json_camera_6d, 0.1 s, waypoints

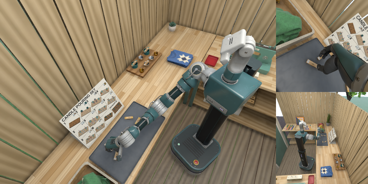R -153 372 1096, 7 61 79, -97 -12 19, 28, tips 15 25 124, 24 68 125, 6 68 125, -10 40 66, -21 39 59. Base. Camera 1187, -6 -61 -79
{"arm": {"position": [-0.153, 0.372, 1.096], "rotation": [-0.211, 0.780, -0.589, -0.975, -0.123, 0.187], "gripper": 0.028, "thumb": [0.015, 0.025, 0.124], "index": [0.024, 0.068, 0.125], "middle": [0.006, 0.068, 0.125], "ring": [-0.010, 0.040, 0.066], "little": [-0.021, 0.039, 0.059]}, "base": [0.000, 0.000, 0.000]}

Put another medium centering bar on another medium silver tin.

{"arm": {"position": [-0.151, 0.390, 1.119], "rotation": [-0.211, 0.780, -0.589, -0.975, -0.123, 0.187], "gripper": 0.028, "thumb": [0.015, 0.025, 0.124], "index": [0.024, 0.068, 0.125], "middle": [0.006, 0.068, 0.125], "ring": [-0.010, 0.041, 0.065], "little": [-0.022, 0.039, 0.058]}, "base": [0.000, 0.000, -0.001]}
